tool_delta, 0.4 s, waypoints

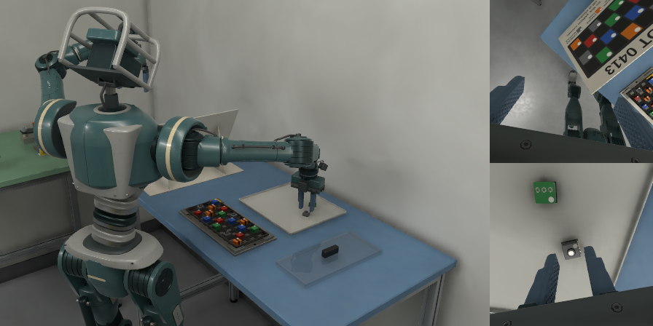R 225 870 1626, 0 100 0, 84 0 -54, 32. L -422 502 1889, 0 100 0, 92 0 -39, 110. Base. Camera 910, 0 40 92, 100 0 0

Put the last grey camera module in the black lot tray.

R501501517500500500500 L500500500 B500500500
